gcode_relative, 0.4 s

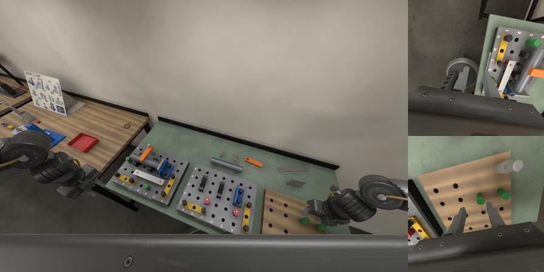R 227 -464 137, 0 0 -100, -34 -94 0, 46. L 308 449 228, 0 0 -100, 91 -42 0, 32. Base. Head 0 51. Camera 124 0 812, 63 0 -78, 0 -100 0

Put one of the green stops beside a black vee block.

T1 G91 G1 X-8.8 Y-8.0 Z-26.7
